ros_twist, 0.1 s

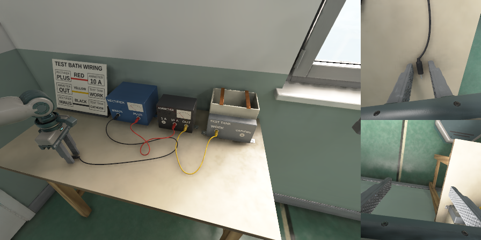R 489 -372 1114, 0 0 -100, 0 100 0, 128. L 437 542 816, 0 0 -100, -97 -26 0, 34. Base. Head 14 40. Camera 137 21 1360, 74 18 -65, 23 -97 0

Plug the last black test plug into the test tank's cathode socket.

right_twist: {linear: {x: 0.000, y: 0.000, z: 0.000}, angular: {x: 0.00, y: 0.00, z: 0.00}}
right_gripper: {position: 0.128}
left_twist: {linear: {x: 0.000, y: 0.000, z: 0.000}, angular: {x: 0.00, y: 0.00, z: 0.00}}
left_gripper: {position: 0.034}
cmd_vel: {linear: {x: 0.000, y: 0.000}, angular: {z: 0.00}}
head: {pan: 0.00, tilt: 0.00}
